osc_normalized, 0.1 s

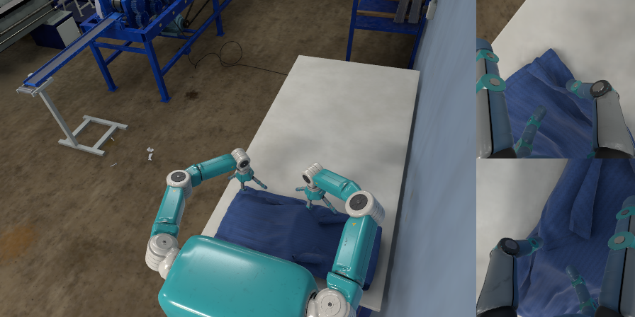R 558 -114 151, 12 -7 -99, -93 35 -14, 47, tips 0 -30 123, 95 0 110, 0 30 123, -96 0 108. L 604 222 93, 14 -1 -99, 99 -2 14, 42, tips 0 28 123, 93 0 111, 0 -27 123, -93 0 111. Base. Camera -335 -261 1425, 59 32 -74, 37 -92 -11

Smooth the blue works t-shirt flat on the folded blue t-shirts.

[0.022, 0.021, -0.033, 0.007, 0.006, 0.094, 0.25, 0.000, 0.000, 0.000, 0.000, 0.000, 0.000, 0.000, 0.000, 0.000, 0.000, 0.000, 0.000, -0.003, 0.001, -0.018, 0.000, 0.000, 0.000, 0.34, 0.000, 0.000, 0.000, 0.000, 0.000, 0.000, 0.000, 0.000, 0.000, 0.000, 0.000, 0.000, 0.000, 0.000, 0.000]
